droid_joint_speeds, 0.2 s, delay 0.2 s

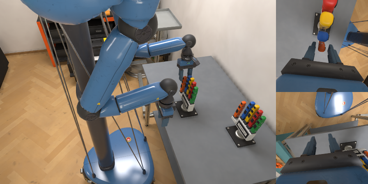R joints -4 -37 138 0 -101 4, 211 -205 990, 0 0 -100, 0 100 0, 43. L joints -17 2 106 12 -105 111, 431 62 991, 1 -21 -98, -100 -1 -1, 42. Torso joints 839. Base. Camera -32 -733 1770, 15 68 -72, 98 -21 1

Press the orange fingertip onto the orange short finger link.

[0.00, 0.00, 0.00, 0.00, 0.00, 0.00, 0.55, 0.01, -0.02, 0.05, 0.00, -0.02, 0.00, 0.36, 0.000, 0.000, 0.000, 0.00]
